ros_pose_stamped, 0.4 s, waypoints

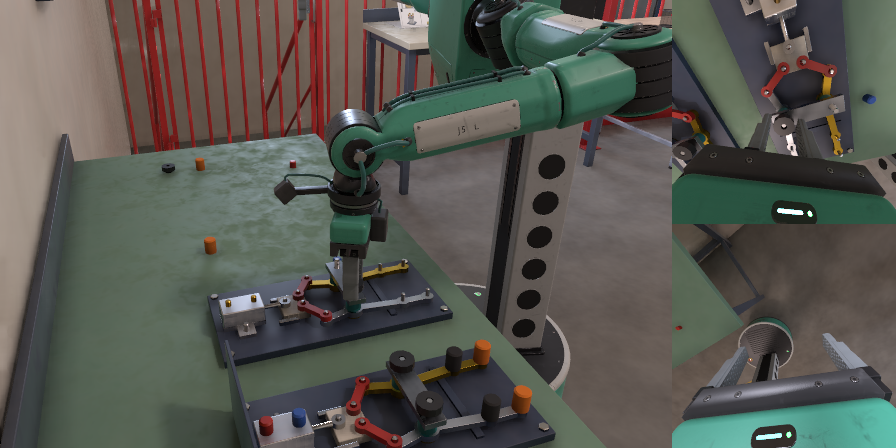R 456 -321 1144, -1 0 -100, -9 -100 0, 110. L 407 684 927, 0 0 -100, -22 -98 0, 37. Base. Camera 471 1393 1397, -5 -88 -47, -100 6 0
right_pose: {position: {x: 0.4558, y: -0.3209, z: 1.1437}, orientation: {x: -0.999, y: 0.045, z: 0.003, w: 0.001}}
right_gripper: {position: 0.1100}
left_pose: {position: {x: 0.4066, y: 0.6837, z: 0.9267}, orientation: {x: -0.994, y: 0.111, z: 0.000, w: 0.000}}
left_gripper: {position: 0.0365}
base: {forward: 0.0000, left: 0.0000, turn_left: 0.000}

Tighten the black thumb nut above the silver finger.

right_pose: {position: {x: 0.4555, y: -0.3215, z: 1.1436}, orientation: {x: -0.999, y: 0.039, z: 0.003, w: 0.001}}
left_pose: {position: {x: 0.4069, y: 0.6842, z: 0.9276}, orientation: {x: -0.993, y: 0.114, z: -0.001, w: -0.002}}
left_gripper: {position: 0.0000}
base: {forward: -0.0002, left: 0.0009, turn_left: 0.000}
